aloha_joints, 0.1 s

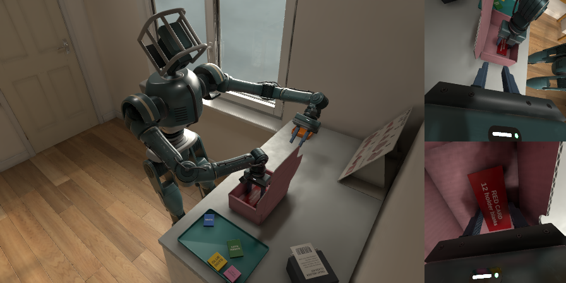R joints 61 5 -75 71 58 -91 151, 483 15 19, 0 -1 -100, -100 -2 0, 55. L joints 68 43 -52 67 110 -92 -64, 547 219 214, -7 -70 -71, -99 -2 12, 30. Torso joints 454. Base. Camera 905 -724 920, -55 60 -59, 76 65 -4
[1.183, 0.753, -0.915, 1.174, 1.926, -1.606, -1.118, 0.27, 1.063, 0.093, -1.310, 1.239, 1.019, -1.593, 2.630, 0.50, 0.454, 0.000, 0.000, 0.000]

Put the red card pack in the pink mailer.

[1.183, 0.753, -0.915, 1.174, 1.926, -1.606, -1.117, 0.27, 1.061, 0.094, -1.310, 1.237, 1.018, -1.591, 2.628, 0.61, 0.454, 0.000, 0.000, 0.000]
